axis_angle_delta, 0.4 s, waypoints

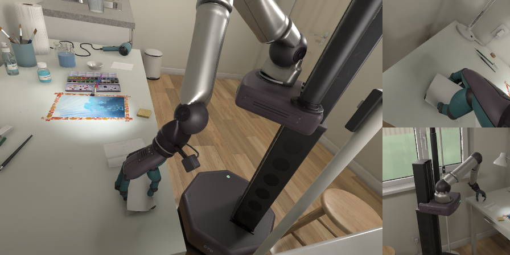R 214 531 16, -8 -1 -100, 68 73 -6, 34, tips 15 23 124, 21 73 125, 4 71 125, -13 67 122, -27 69 110. Camera 22 784 457, 30 -77 -57, -86 -48 19

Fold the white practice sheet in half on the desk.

position: 0.0 0.0 -0.1; rotation: 0.73 -0.69 0.00 9.6; gripper: 4.4; thumb: 0.0 -0.8 0.0; index: 0.0 0.5 0.0; middle: 0.0 0.5 0.0; ring: 0.0 1.0 0.0; little: 0.0 1.1 -0.1
